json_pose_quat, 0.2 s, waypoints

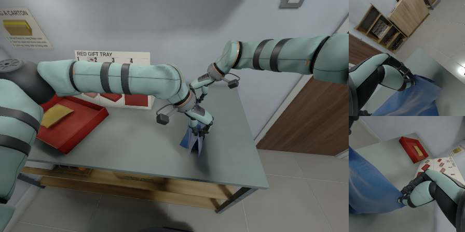R 596 -12 964, 0 0 -100, 0 100 0, 1, tips 12 27 105, 17 41 105, 2 40 106. L 437 -23 962, -1 1 -100, 0 100 1, 0, tips 13 -30 104, 18 -43 104, 2 -40 106. Base. Head 8 36. Camera 179 12 1313, 67 11 -73, 14 -99 -3
{"right": {"position": [0.596, -0.012, 0.964], "rotation": [0.002, -0.001, -1.000, -0.002], "gripper": 0.001, "thumb": [0.012, 0.027, 0.105], "index": [0.017, 0.041, 0.105], "middle": [0.002, 0.040, 0.106]}, "left": {"position": [0.437, -0.023, 0.962], "rotation": [0.003, 0.000, -1.000, -0.003], "gripper": 0.000, "thumb": [0.013, -0.030, 0.104], "index": [0.018, -0.043, 0.104], "middle": [0.002, -0.040, 0.106]}, "base": [0.000, 0.000, 0.000], "head": [0.138, 0.629]}

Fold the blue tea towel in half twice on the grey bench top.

{"right": {"position": [0.595, -0.012, 0.971], "gripper": 0.000, "thumb": [0.014, 0.050, 0.096], "index": [0.016, 0.027, 0.098], "middle": [0.004, 0.032, 0.102]}, "left": {"position": [0.440, -0.023, 0.961], "gripper": 0.030, "thumb": [0.012, -0.015, 0.104], "index": [0.018, -0.064, 0.106], "middle": [0.002, -0.063, 0.106]}}
